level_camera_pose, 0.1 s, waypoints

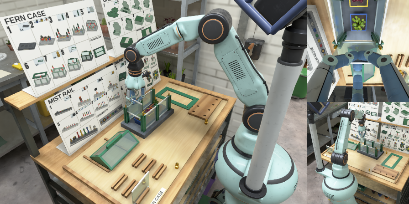R -89 613 893, -5 100 0, 38 2 -92, 1, tips 0 -7 146, 6 3 145, -10 6 146. Base. Camera 810, 0 57 82, 100 0 0
R478653473495600500538502408001t500500500i500500500m500500500 B500500500

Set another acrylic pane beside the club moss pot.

R478661473495600501538503408000t500508496i489494493m513493493
